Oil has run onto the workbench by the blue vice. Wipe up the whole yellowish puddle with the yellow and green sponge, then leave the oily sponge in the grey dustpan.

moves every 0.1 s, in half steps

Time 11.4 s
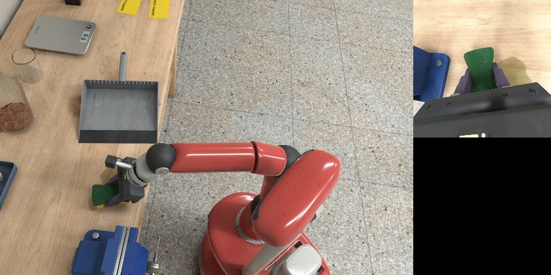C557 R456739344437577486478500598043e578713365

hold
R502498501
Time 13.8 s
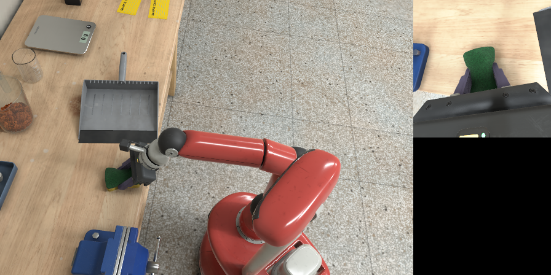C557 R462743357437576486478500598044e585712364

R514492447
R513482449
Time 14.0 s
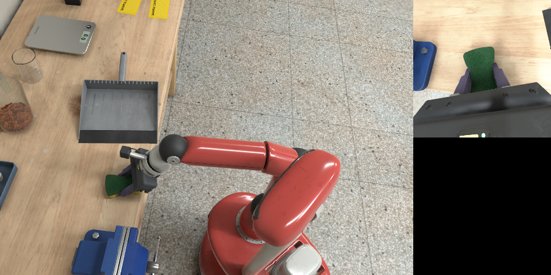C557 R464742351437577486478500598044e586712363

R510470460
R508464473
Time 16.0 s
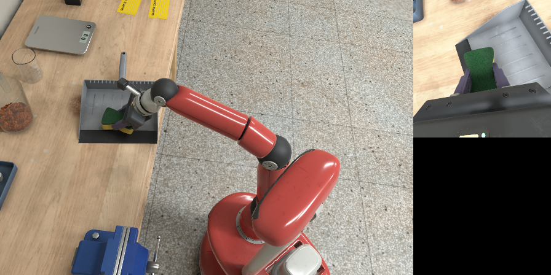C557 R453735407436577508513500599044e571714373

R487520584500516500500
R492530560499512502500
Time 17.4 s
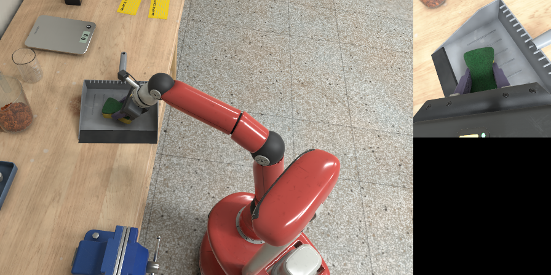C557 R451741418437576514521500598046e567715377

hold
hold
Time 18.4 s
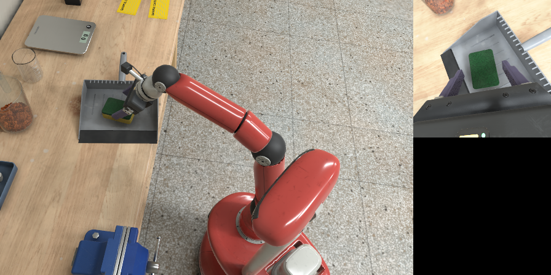C557 R455729417437577514521500598093e568715377

R560416480
R561432478500500500509
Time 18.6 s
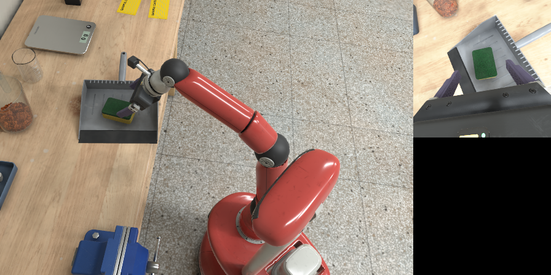C557 R462721415437577514521500598108e570714376

R549450481
R529470489
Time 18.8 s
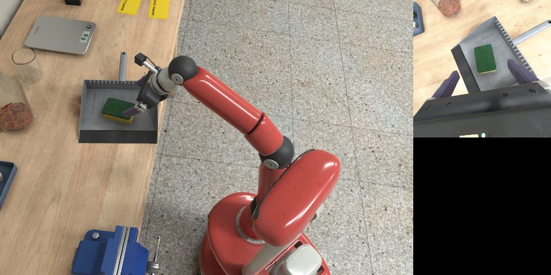C557 R466717413437577514521500598109e573714374

hold
hold
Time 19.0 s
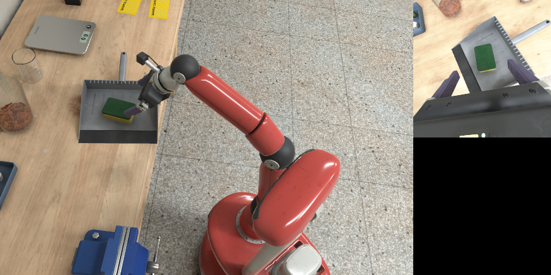C557 R467716413437577514521500598109e573714374

hold
R504498497
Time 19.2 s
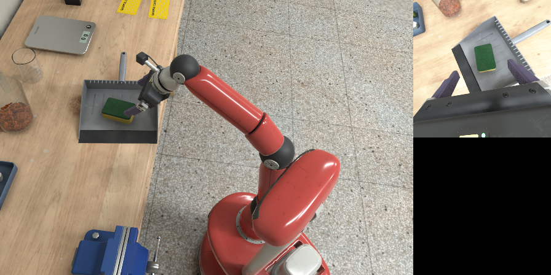C557 R467716413437577514521500598109e573714374

hold
hold
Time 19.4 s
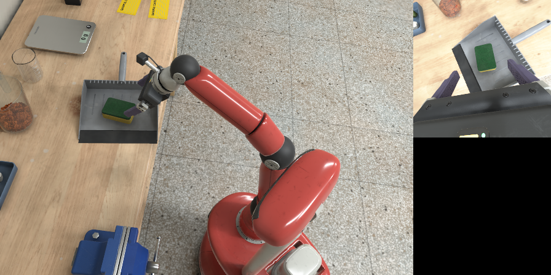C557 R467716413437577514521500598109e573714374

hold
hold
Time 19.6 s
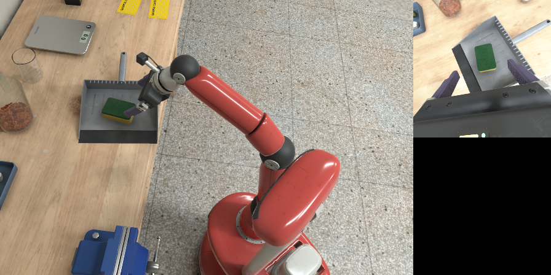C557 R467716413437577514521500598109e573714374

hold
hold
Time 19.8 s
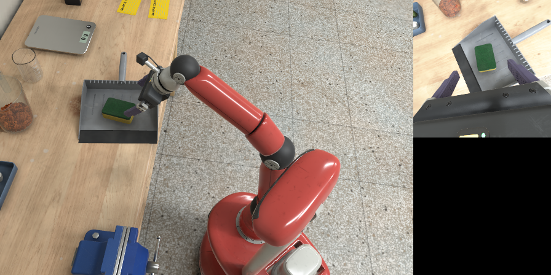C557 R467716413437577514521500598109e573714374

hold
hold
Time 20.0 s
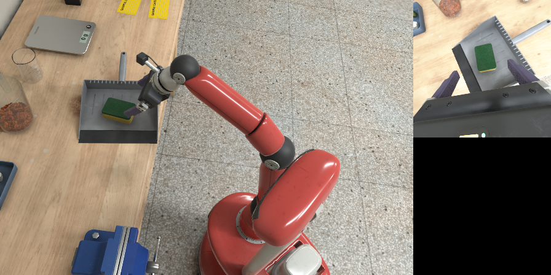C557 R467716413437577514521500598109e573714374

hold
hold
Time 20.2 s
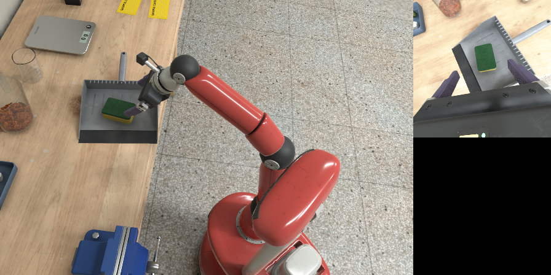C557 R467716413437577514521500598109e573714374

done
